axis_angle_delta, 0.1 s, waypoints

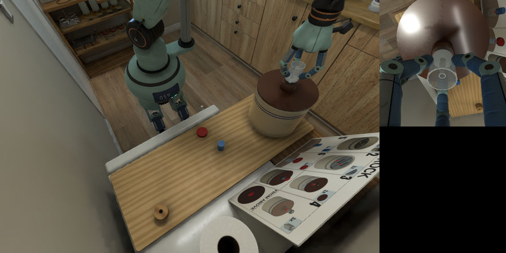R 474 310 264, 0 0 -100, 71 -71 0, 32, tips 0 -24 146, 21 12 146, -20 12 146. Base. Camera 732 -158 647, -52 20 -83, 46 88 -8

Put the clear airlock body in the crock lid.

position: 0.0 0.0 -0.9; rotation: -0.36 0.21 0.91 0.5; gripper: 1.7; thumb: 0.0 1.8 -0.8; index: -2.4 -1.4 -1.3; middle: 2.4 -1.2 -1.3
base: 0.0 0.0 0.0
